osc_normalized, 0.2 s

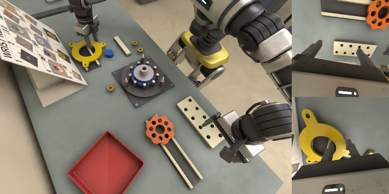R 489 -229 32, 0 0 -100, -77 -63 1, 43. L 269 434 115, 0 0 -100, 0 -100 0, 110. Base. Camera 547 384 566, -27 -37 -89, -89 45 8

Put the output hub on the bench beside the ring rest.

[-0.005, 0.007, 0.173, -0.001, 0.000, 0.083, 0.00, 0.000, 0.000, 0.000, 0.000, 0.000, 0.000, -1.00, 0.000, 0.000, 0.000]
